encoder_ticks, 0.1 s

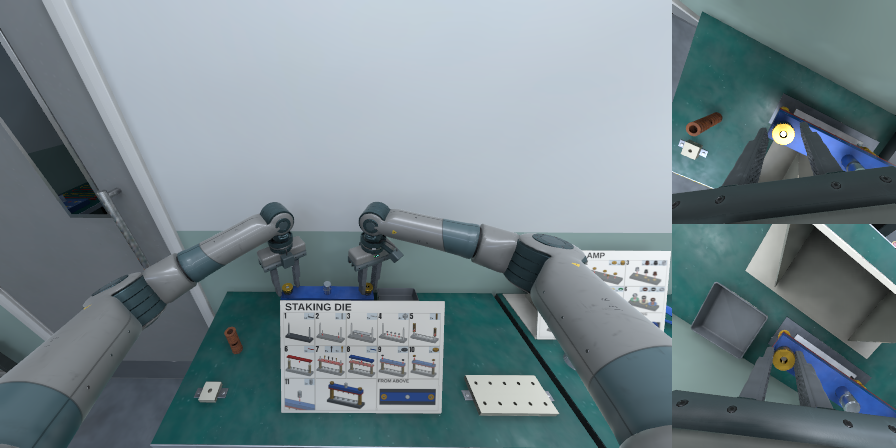R joints 79 25 -85 89 -101 89 -142, 652 -106 982, 1 0 -100, -44 90 -1, 33. L joints 66 26 -64 90 67 -103 -90, 658 149 979, 1 1 -100, 56 -83 0, 51. Torso joints 810. Base. Camera 147 0 1555, 84 -1 -55, -1 -100 0
2947,2336,1075,3063,902,3065,429,33,2798,2347,1316,3067,2807,874,1022,51,810,0,0,2048

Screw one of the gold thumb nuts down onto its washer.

2946,2336,1073,3062,902,3067,429,29,2783,2338,1343,3063,2790,853,1221,51,809,0,0,2048
